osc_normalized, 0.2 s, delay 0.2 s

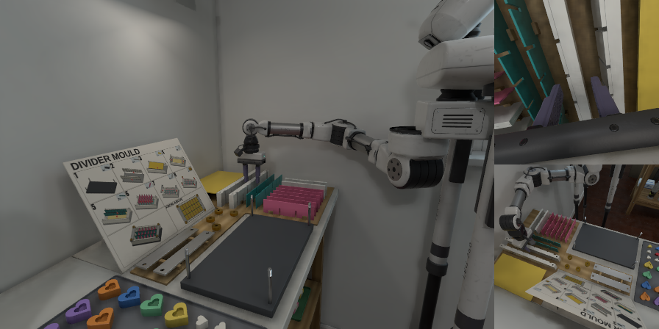R 798 -181 60, 0 0 -100, 100 0 0, 42. Base. Camera 343 820 397, 42 -88 -24, -91 -42 -3

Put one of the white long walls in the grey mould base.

[0.004, 0.002, -0.014, 0.000, 0.000, 0.000, 0.27, 0.000, 0.000, 0.000]
